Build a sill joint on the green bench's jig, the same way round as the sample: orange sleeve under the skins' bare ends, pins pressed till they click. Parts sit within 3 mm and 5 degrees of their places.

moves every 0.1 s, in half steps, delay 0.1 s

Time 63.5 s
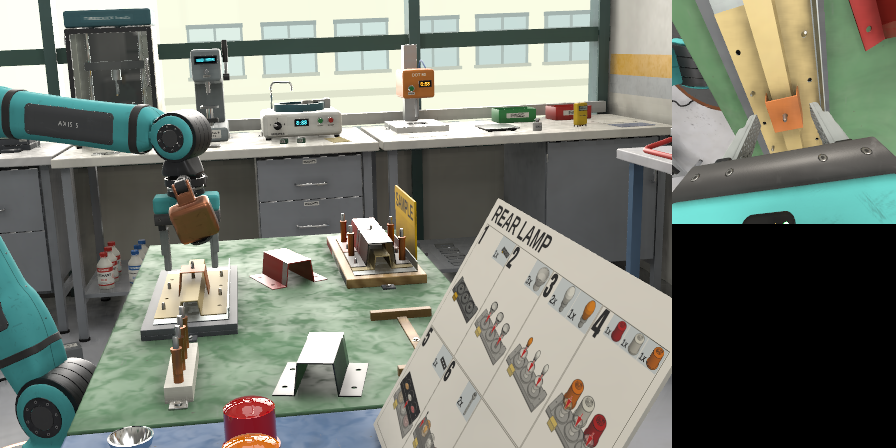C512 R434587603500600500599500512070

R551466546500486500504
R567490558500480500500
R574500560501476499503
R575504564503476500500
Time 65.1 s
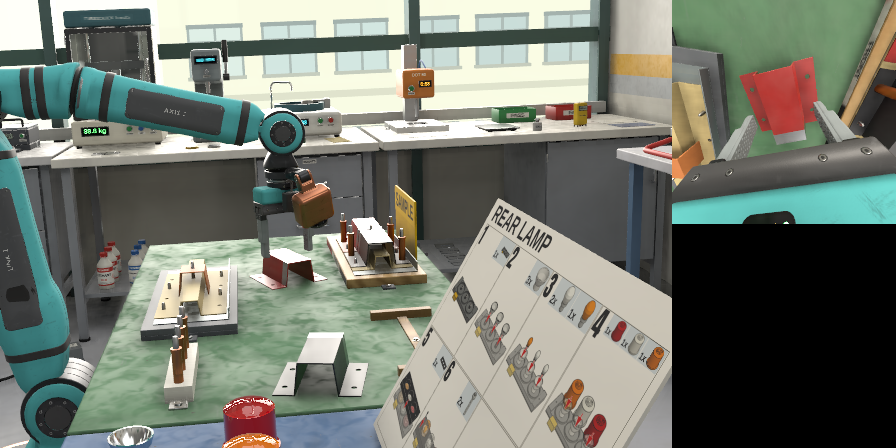C512 R474597638500600500588500548080

R497528500500498500500
R497512500
R497504500
hold
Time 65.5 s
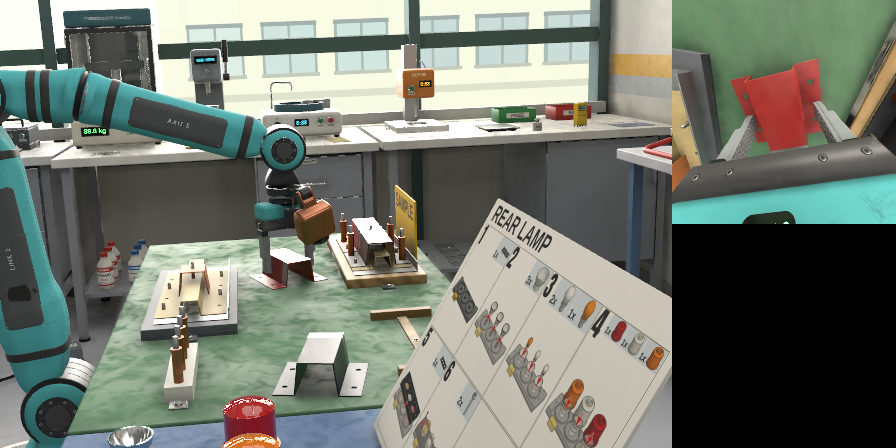C512 R474603638500600500587500549080

hold
hold
R497498500500500500460
R496498498500500500460
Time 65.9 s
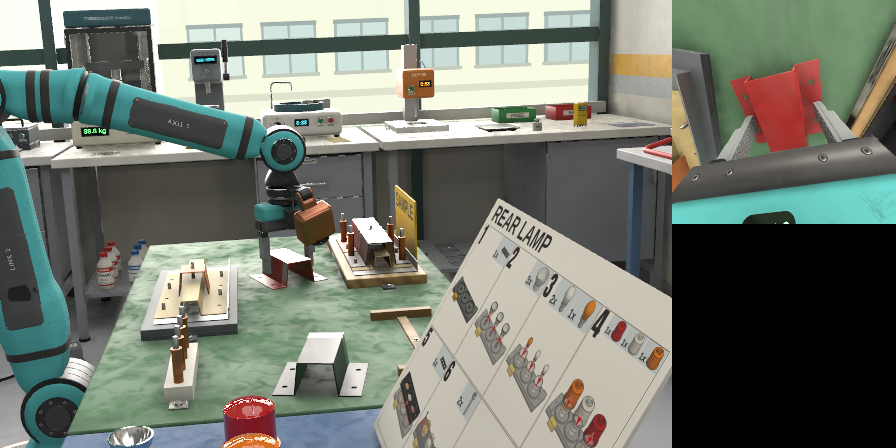C512 R474603638500600500587500549065

R496498498500500500460
R497498500500500500490
R497498500501500499490
R497498500500500500490
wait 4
R500492500
R500488500
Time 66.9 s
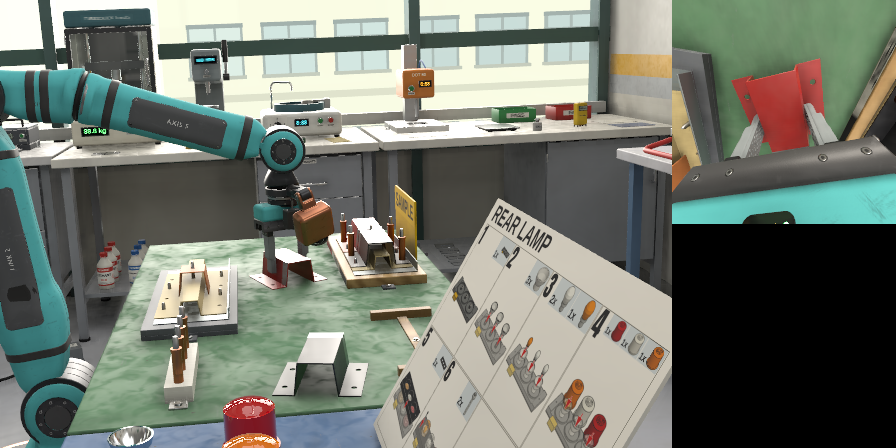C512 R473603638500600500587500549055

R500478500
R499468499
R499456499
R497446497501502499500
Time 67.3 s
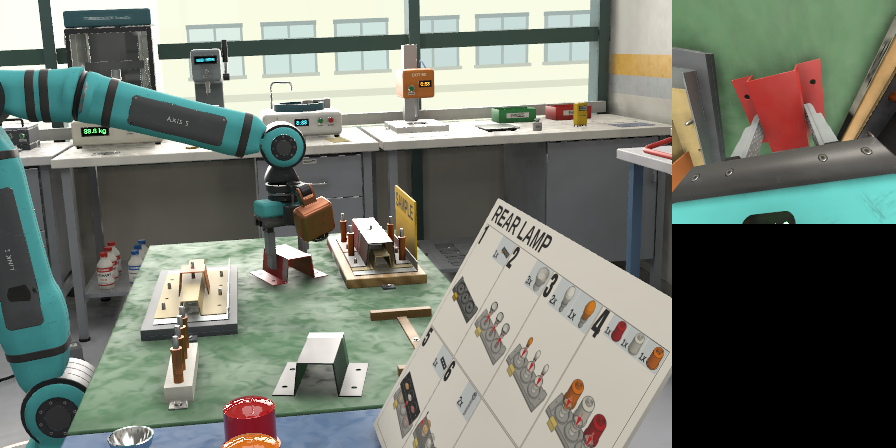C512 R473599638500600500587500549055

R496442498501504499500
R494440500500506500500
R490442498500510500500
R485446495500512500500
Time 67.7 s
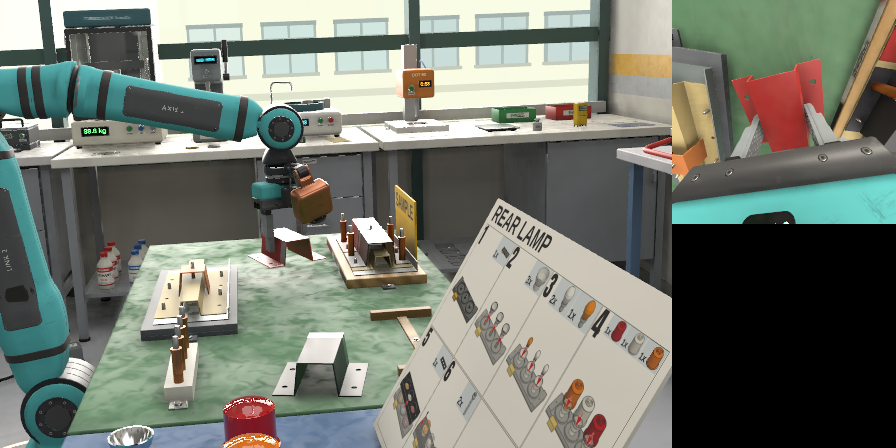C512 R473590637500600501589499546055

R475452488500514500500
R467462482500516500500
R458474479500516500500
R451484477500516500500
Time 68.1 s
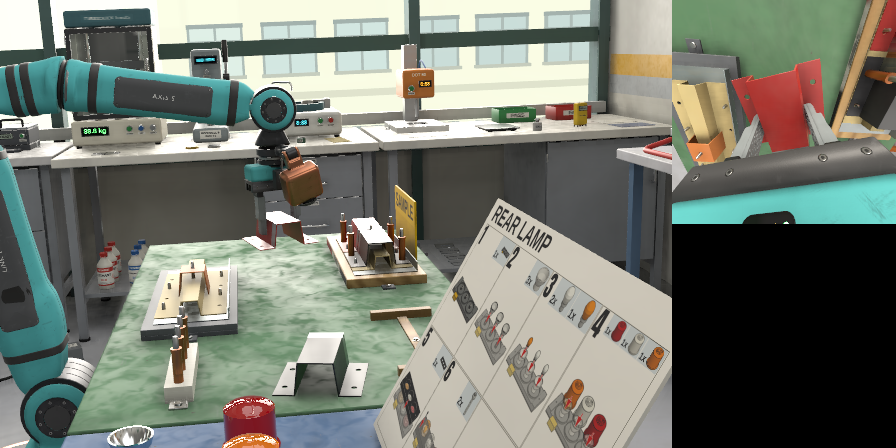C512 R469582635501600501593499538055

R447492475500514500500
R446494477500514500500
R446496477500514500500
R444496475499516501500
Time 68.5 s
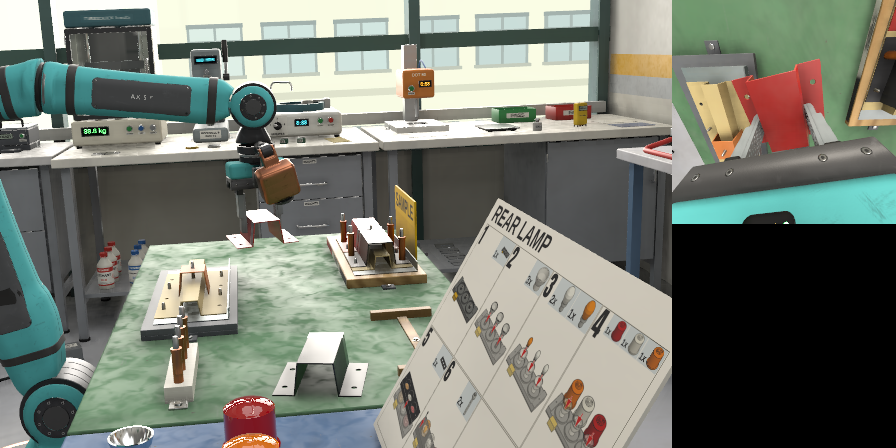C512 R459581630501600501596499528055

R446496474499516501500
R446496477500516500500
R447498478500514500500
R448496480500514500500
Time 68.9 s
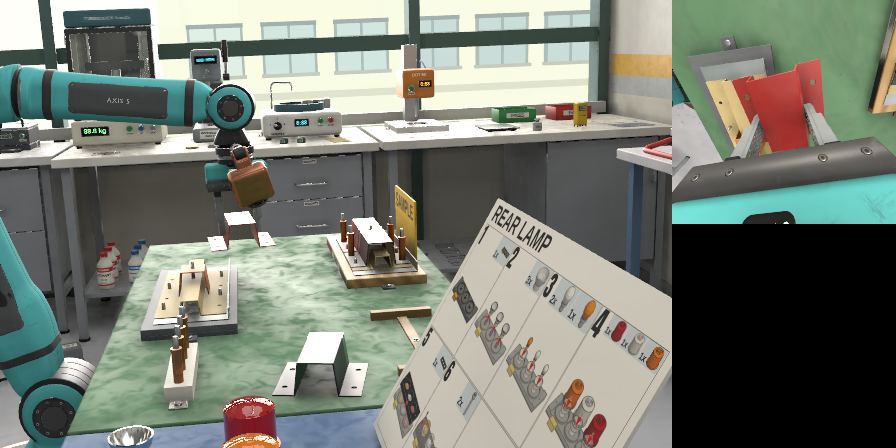C512 R450581626501600501598499520055

R450496478499514501500
R450498478500512500500
R449498477
R447500478
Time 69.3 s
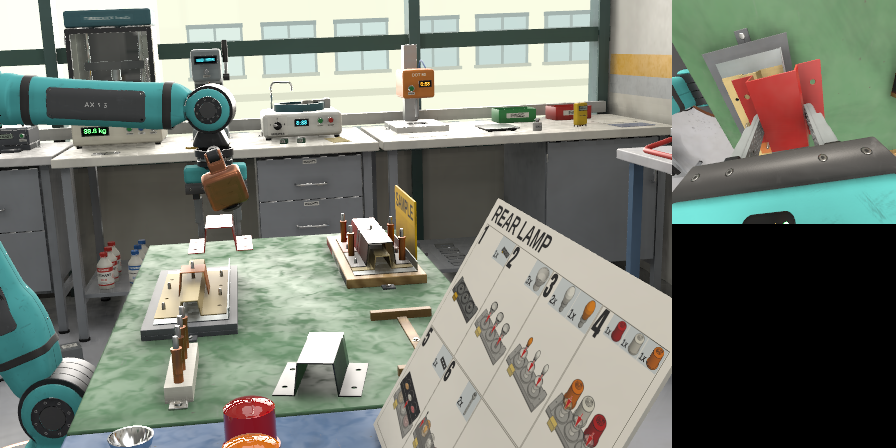C512 R442582622501600501599499512055

R450506478
R454512480
R468526486
R482536492
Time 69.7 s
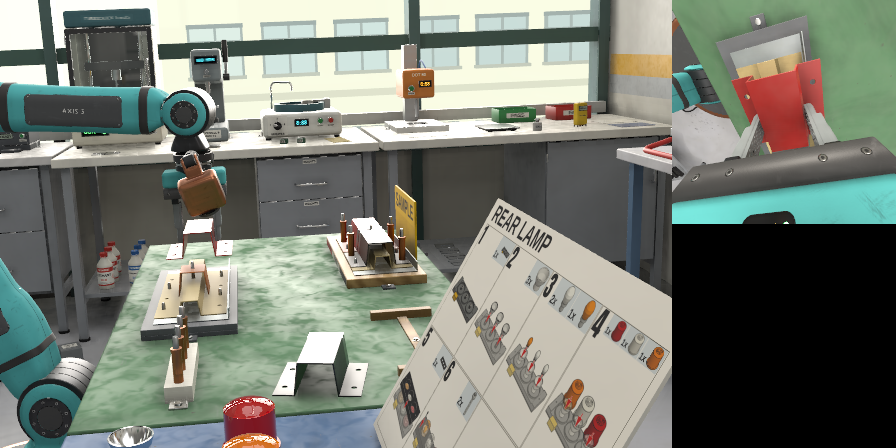C512 R433583618501600501599499511055

R493538495
R499532499
R500522500
R500514500
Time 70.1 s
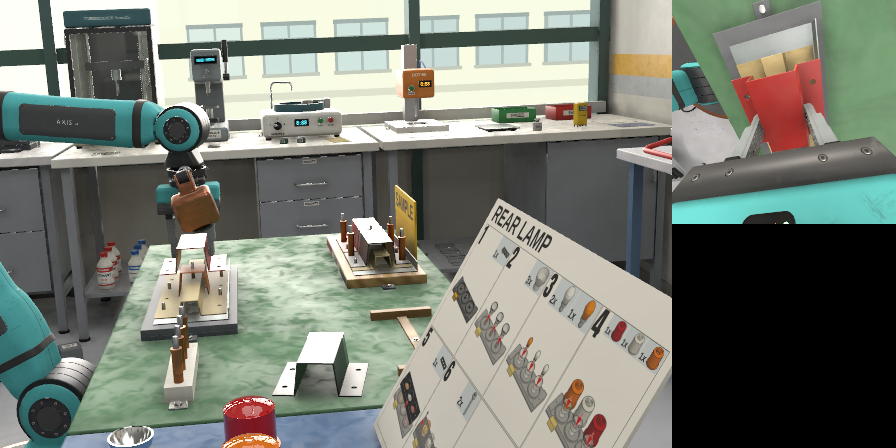C512 R432590618501600501599499511055

R500506500
hold
hold
hold
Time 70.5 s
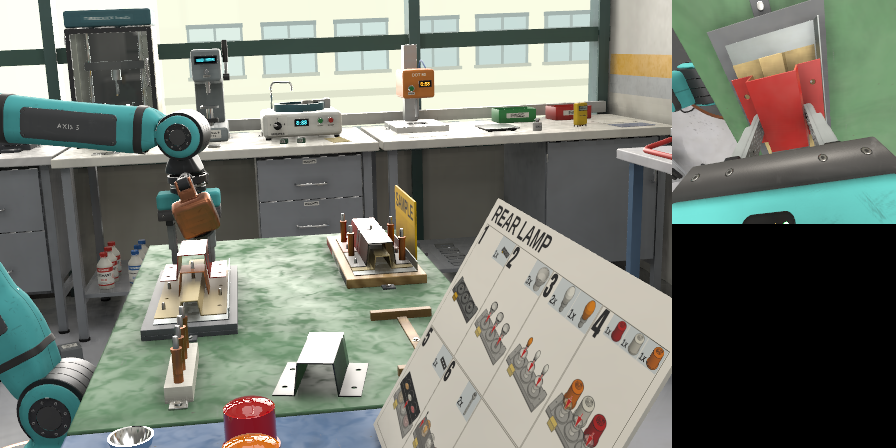C512 R432592618501600501599499511055

hold
R500496500
R501498499
R500500497
R500502497500498500500
R500502500
R500502500
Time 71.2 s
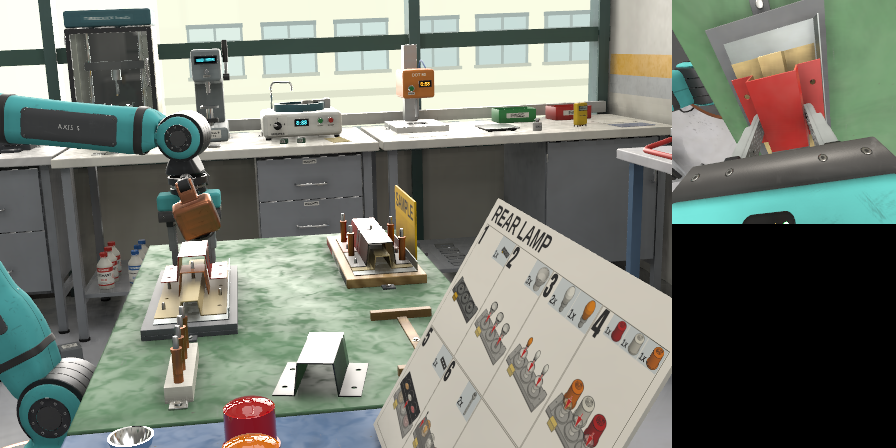C512 R432593617501600501599499512055

R500502500
R500502500
R499502501
hold
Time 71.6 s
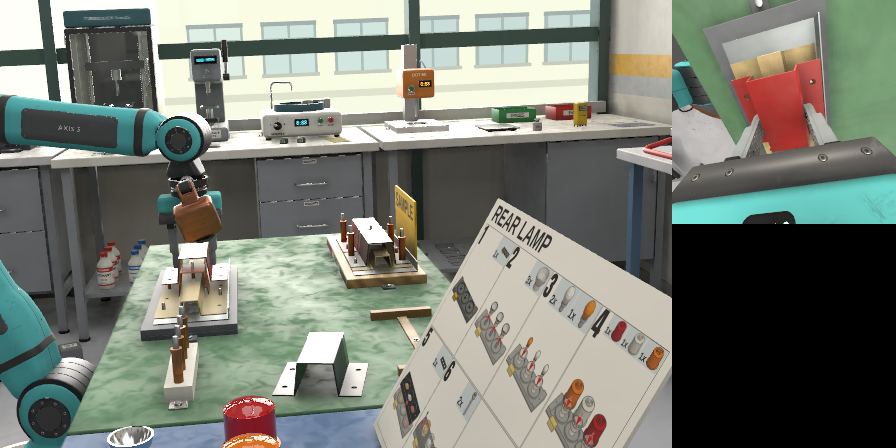C512 R432594617501600501599499512055

R497500500
R497502500
hold
R499502501
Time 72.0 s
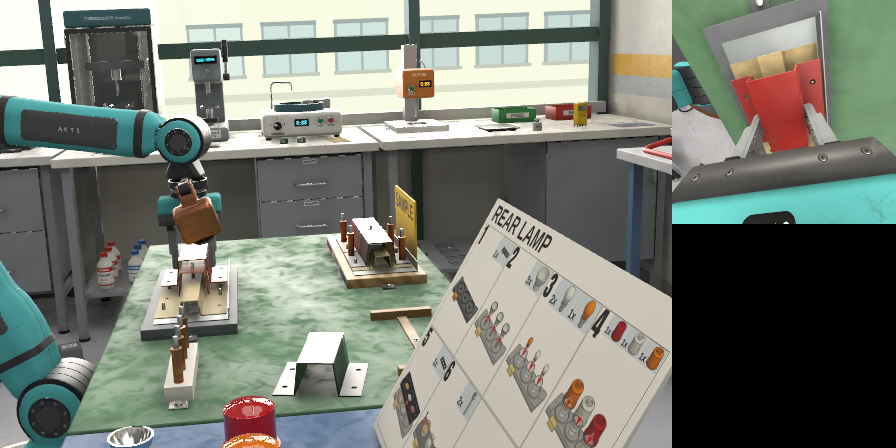C512 R432594617501600501599499512055

R499502501
R499502501
R500504500
R500504500500500500500
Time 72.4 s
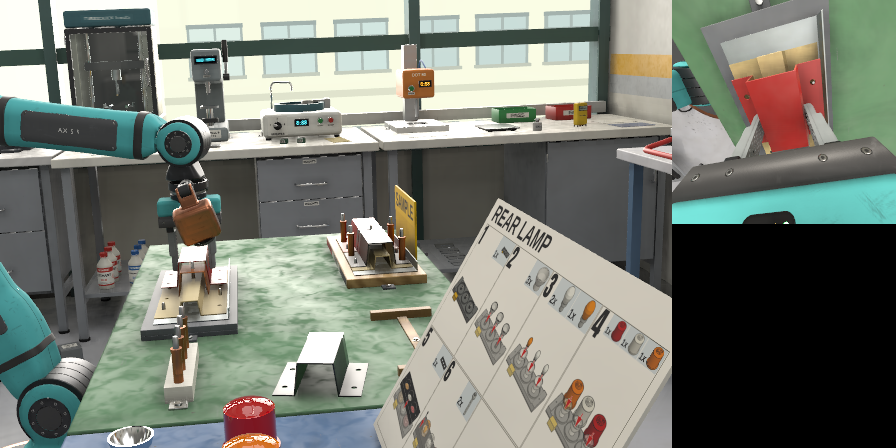C512 R432595617501600501599499512055

R500504500
R500502500
R499502501
R499502501
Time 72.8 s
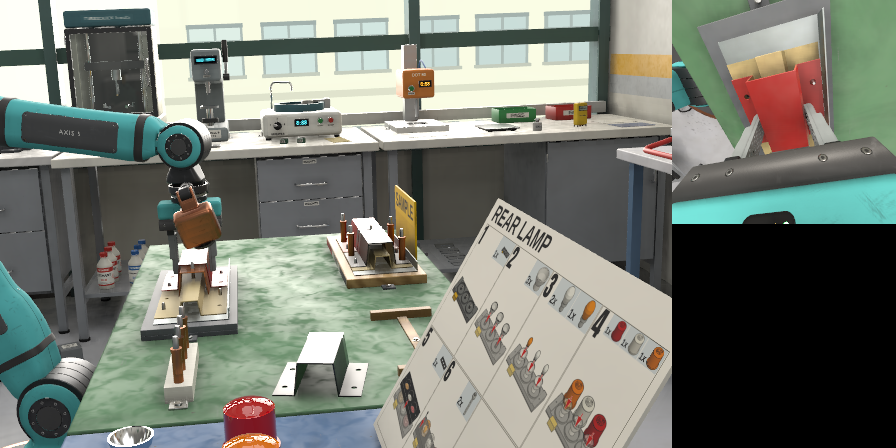C512 R432597617501600501599499512055

hold
R500500500
hold
hold
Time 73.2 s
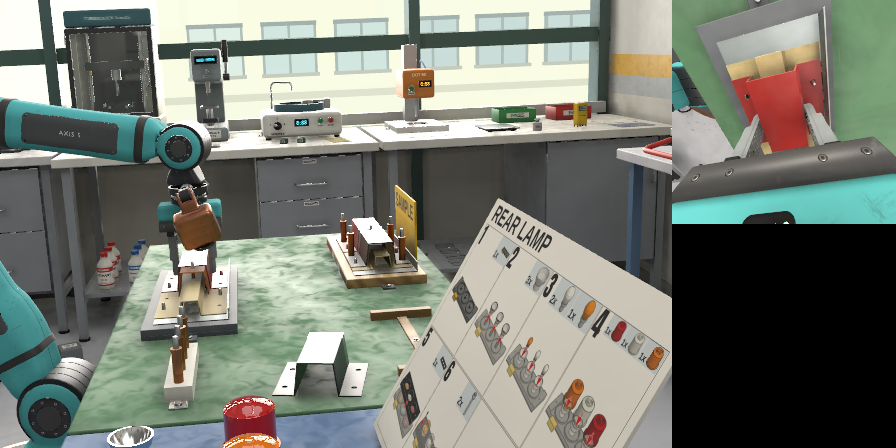C512 R432597617501600500599499512055

hold
R499498501
R499500501500500500515
R499500501500500500513
hold
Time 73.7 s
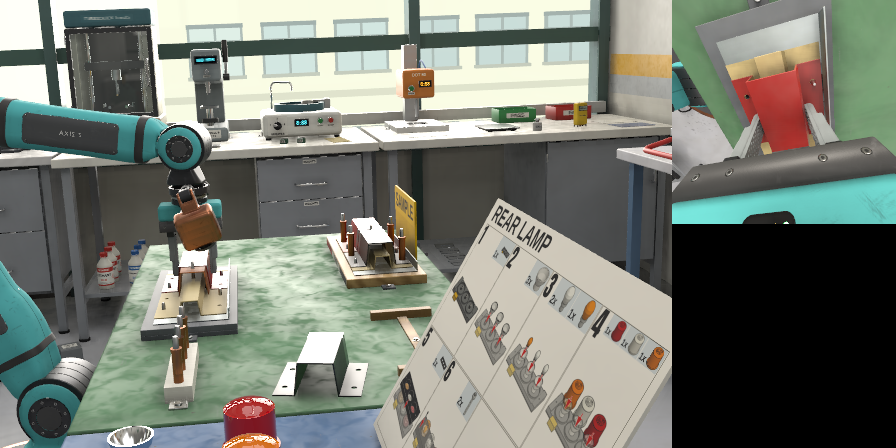C512 R432597617500600500599499512068

hold
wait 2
R499492501
R499482501
R499464501
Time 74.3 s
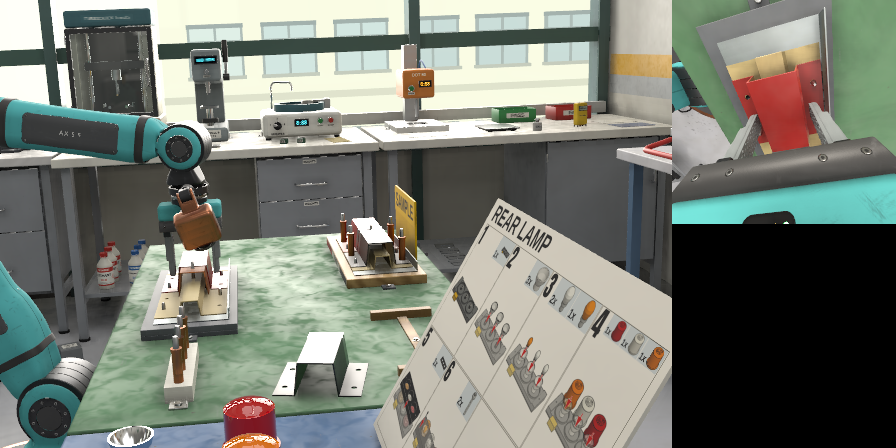C512 R432596618501600500599499512068

R499446499
R505426490
R512418481500500500504
R527436456500502500500
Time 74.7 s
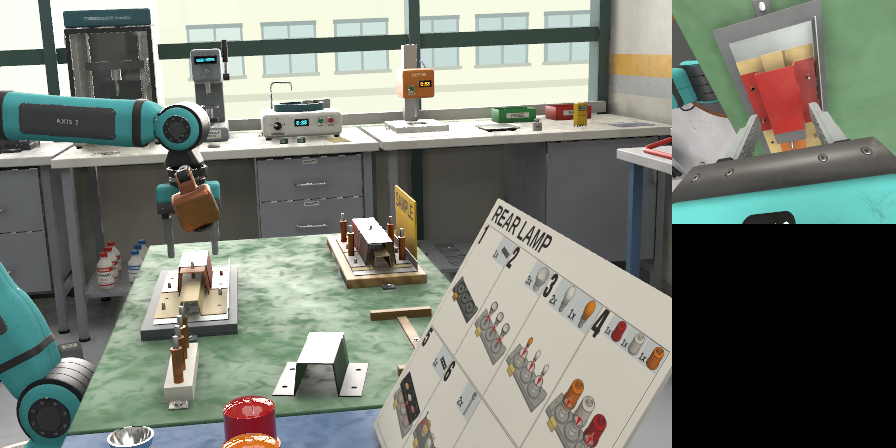C512 R433585616501600501599499512072

R541466432
R550490413499506501500
R553500404499508501500
R553504402499508501500
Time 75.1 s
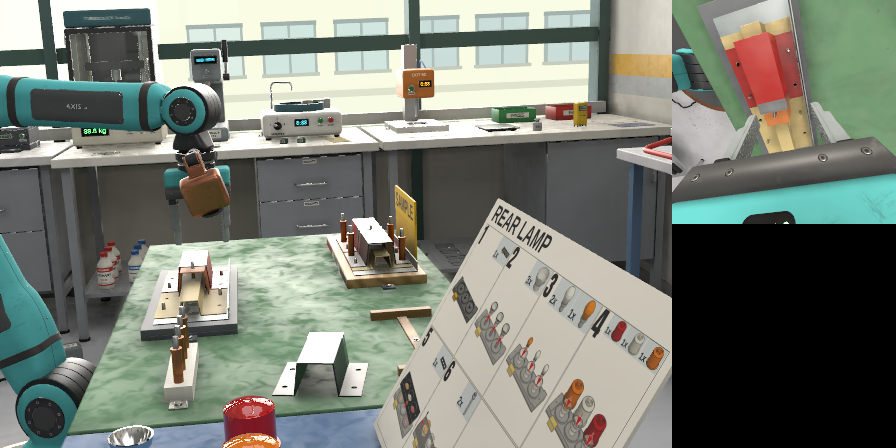C512 R441581603500600501600500509072

R555504400499508499505
R552502400499508499500
R549500400497508500500
R548500399497510500500
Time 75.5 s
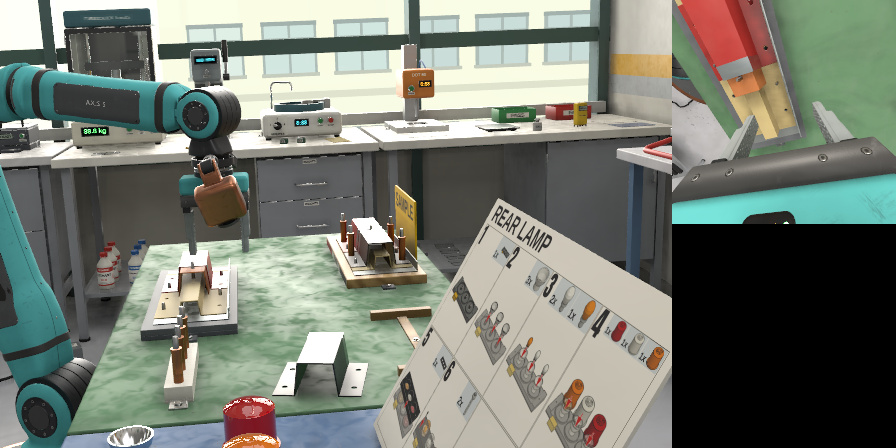C512 R452581583500600501600500504077

R552500397497510500500
R554502399500510500500
R553502402500508500500
R552506403497508500505
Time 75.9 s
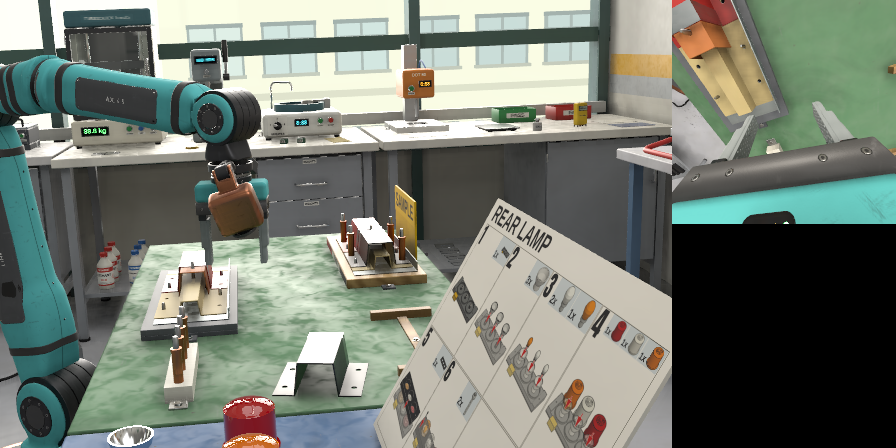C512 R460581568500600501600500499077

R552508406497508500503
R553506407497508500500
R553500404499508499500
R552498406499508499500
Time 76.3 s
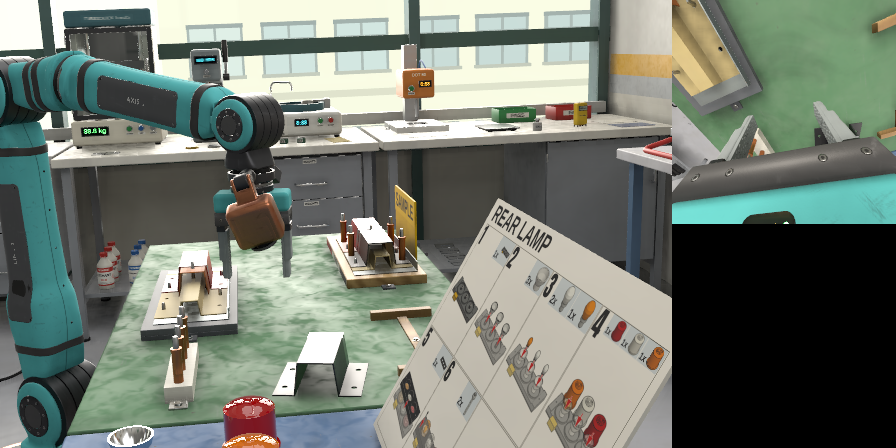C512 R470582551500600500600500494080

R550496404500508500500
R550498404499508501500
R553498402499508501500
R552498403
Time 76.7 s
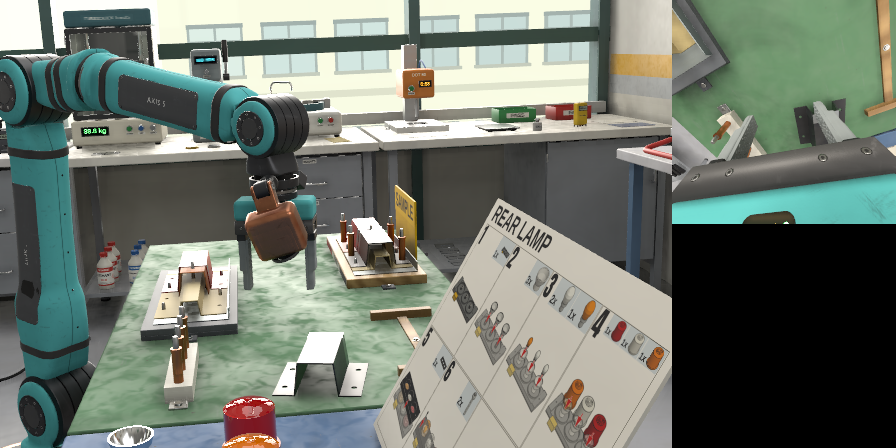C512 R480582533500600500599500489080

R549502406
R547512410
R543526417499500499500
R532552438
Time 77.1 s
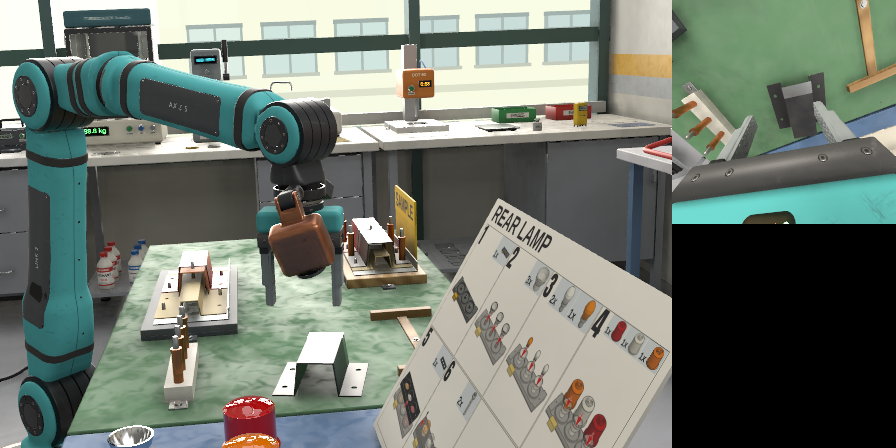C512 R489584517500600500599500488080

R520574460
R508580482
R503570494
R500550500
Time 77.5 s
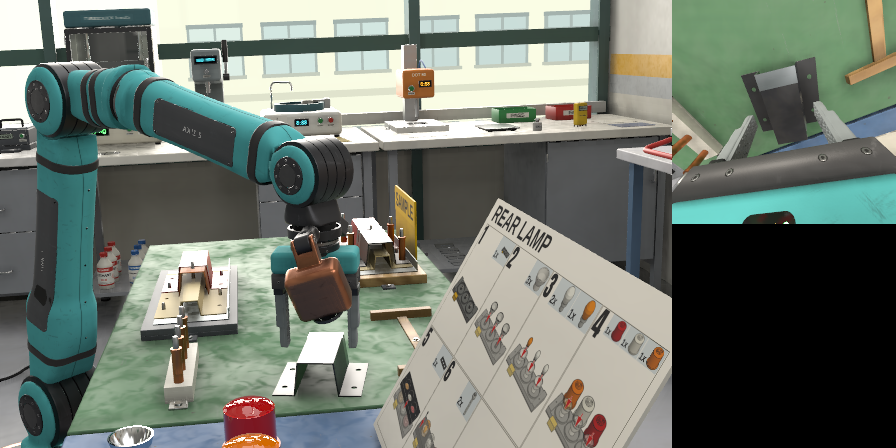C512 R492598511500600500599500488080

R499534501
R497516503
hold
hold
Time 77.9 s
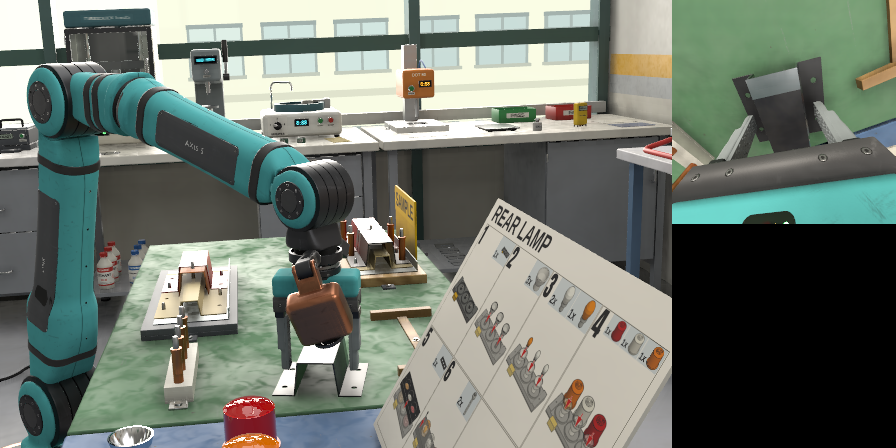C512 R491603511500600500599500488080

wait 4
R500496503
hold
hold
hold
R500498503500500500460
R500498503500500500460
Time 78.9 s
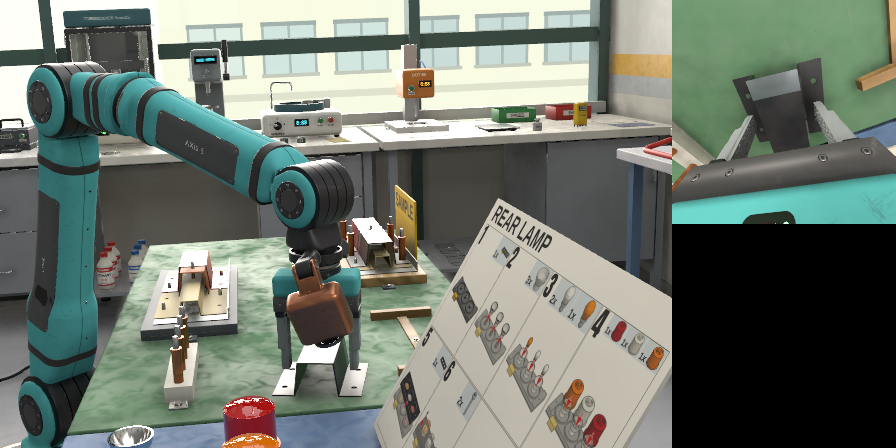C512 R492602511500600500599500488078

R501498501500500500460
R500498503500500500490
R499498501500500500490
R499498501500500500490
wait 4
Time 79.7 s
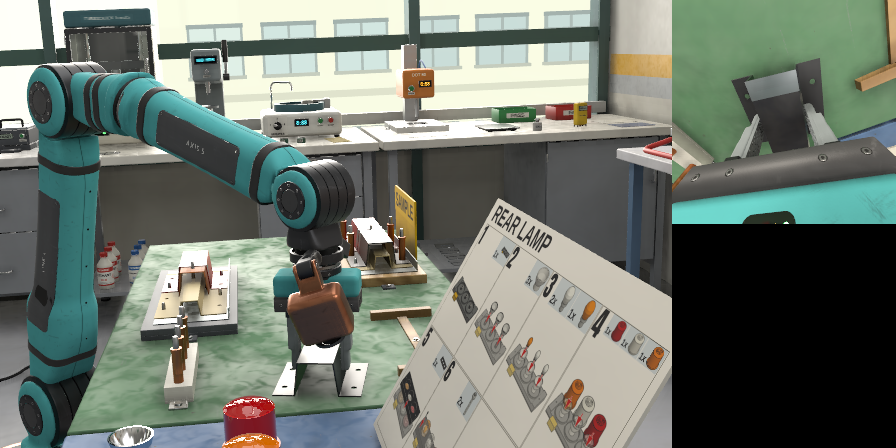C512 R492602511500600500599500488055

R499492501
R499486501
R499472501
R497458500
R496444501
R497432503
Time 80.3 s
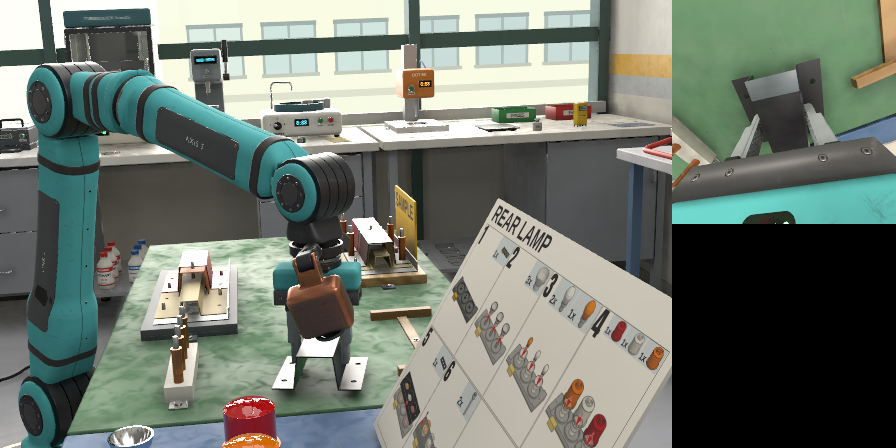C512 R492598511500600500599500488055

R495426507
R494426514
R485434525500498500500
R476444539500496500500
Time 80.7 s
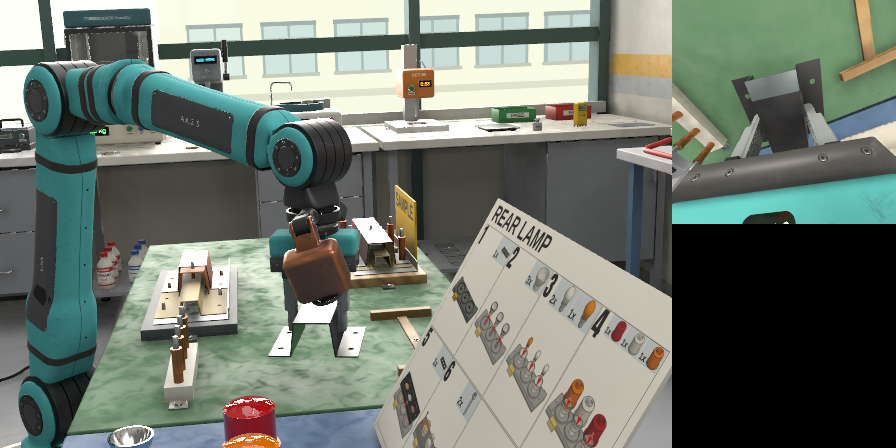C512 R491586512500600500599500488055

R466460548500494500500
R460476556500492500500
R457488559500492500500
R455494563500494500500
